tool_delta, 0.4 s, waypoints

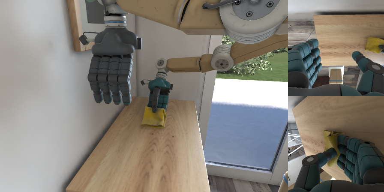R 61 414 831, -20 76 -62, 23 65 73, 0, tips 0 -11 178, 43 14 183, 14 14 183, -14 14 183, -43 14 183. L -78 178 504, 0 100 0, 20 0 98, 99, tips 0 64 181, 43 -61 184, 14 -61 184, -14 -61 184, -43 -61 184. Camera 1423, 0 38 93, 100 0 0

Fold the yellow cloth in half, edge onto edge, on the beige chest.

R500520502492500501501t500516493i500493498m500492497r500492497l500493498 L500500500500500500501t500501500i500500500m500500500r500500500l500500500
